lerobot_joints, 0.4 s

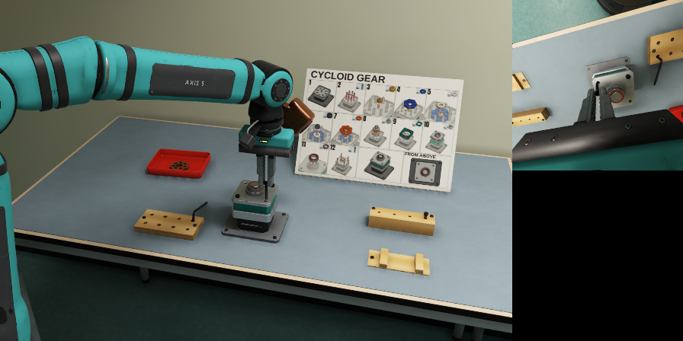R joints 44 3 104 0 74 -37, 505 -422 153, 0 0 -100, 11 99 0, 9. Camera -499 -557 749, 86 14 -49, 15 -99 -1
{"j1.pos": 43.5, "j2.pos": 2.6, "j3.pos": 103.8, "j4.pos": 0.0, "j5.pos": 73.7, "j6.pos": -37.4, "grip.pos": 8}

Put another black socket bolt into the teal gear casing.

{"j1.pos": 43.4, "j2.pos": 2.6, "j3.pos": 104.2, "j4.pos": 0.0, "j5.pos": 73.3, "j6.pos": -37.3, "grip.pos": 0}
